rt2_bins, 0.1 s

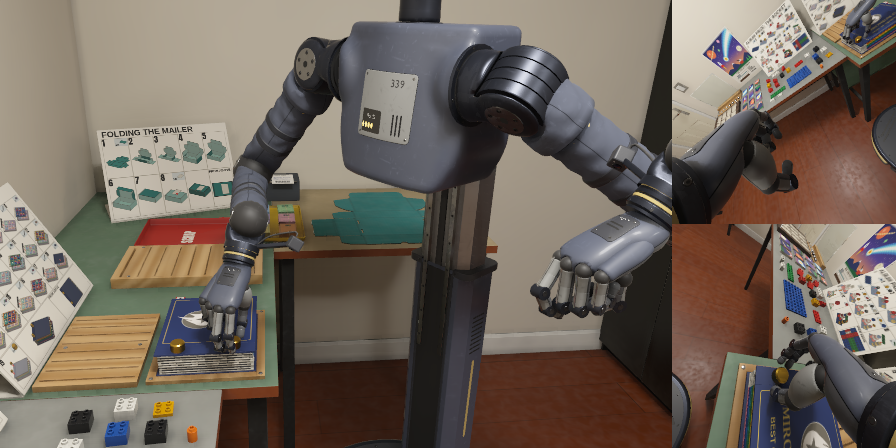R 376 -107 70, 0 -1 -100, 85 53 0, 35, tips 15 22 124, 24 71 125, 6 72 125, -10 40 63, -22 40 56. L 229 433 304, 0 0 -100, -88 48 0, 22, tips 16 -21 107, 17 -73 108, 6 -44 74, -10 -40 66, -21 -39 60. Base. Camera 823 685 631, -61 -71 -35, -76 65 2

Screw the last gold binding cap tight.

0 128 128 128 128 127 157 161 128 128 128 128 128 128 128 128 128 128 128 129 128 128 129 128 128 128 128 128 128 197 128 128 128 128 128 128 128 128 128 128 128 128 128 128 128 128 128 128
